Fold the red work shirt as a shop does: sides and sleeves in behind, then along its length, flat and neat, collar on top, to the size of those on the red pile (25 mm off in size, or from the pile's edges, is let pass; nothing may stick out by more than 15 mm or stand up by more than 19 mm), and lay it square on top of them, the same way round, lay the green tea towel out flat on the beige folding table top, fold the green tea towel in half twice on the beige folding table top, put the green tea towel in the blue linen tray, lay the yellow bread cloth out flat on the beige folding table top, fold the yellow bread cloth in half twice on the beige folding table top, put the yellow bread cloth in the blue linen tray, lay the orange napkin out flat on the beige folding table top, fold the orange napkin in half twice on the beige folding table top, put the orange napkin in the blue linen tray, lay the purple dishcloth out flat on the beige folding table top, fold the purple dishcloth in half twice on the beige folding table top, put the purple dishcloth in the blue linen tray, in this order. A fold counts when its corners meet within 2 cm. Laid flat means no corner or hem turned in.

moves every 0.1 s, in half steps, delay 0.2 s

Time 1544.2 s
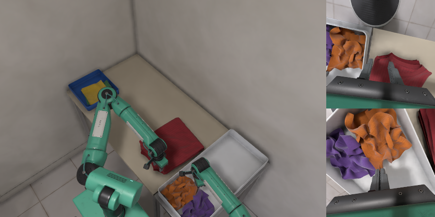C552 R544855398500600500475500597001e589799317 L491842416500600499434500575040e425768478

R531462520500534500500 L510498497500520500500
R533464520500534500500 L510498497500520500500
R537466519502534500500 L508498497500520498500
R539466521502534500500 L508498497500520498500
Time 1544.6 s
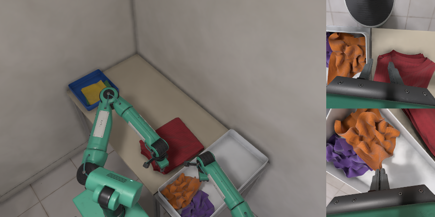C552 R551847403500600499502501600001e589795319 L493842415500600500448500585040e428768478

R541466519500532500500 L508498497500520500500
R543466520500532500500 L510498497500520500500
R545468520500532498500 L510498499500520500500
R545468520500534498500 L510500497500522500500
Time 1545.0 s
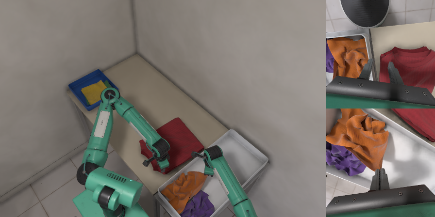C552 R559841407500600499523501597001e589792319 L495842415500600500460500591040e428768478

R545470520500532500500 L510500497500522500500
R549474522502532500500 L510498497500524500500
R551474521502530498500 L510498497500524500500e510498497
R545478520500528498500e492484515 L508498497500520500500
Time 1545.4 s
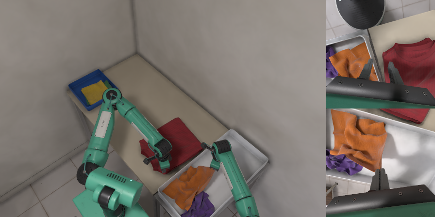C552 R570835413500600499548501588001e588788322 L497842415500600500477500597040e431769478

R536480515500524500500 L508498497500516500500
R524486511502516500500 L506498497500512500500
R515492506502510500500 L504498497500508500500
hold
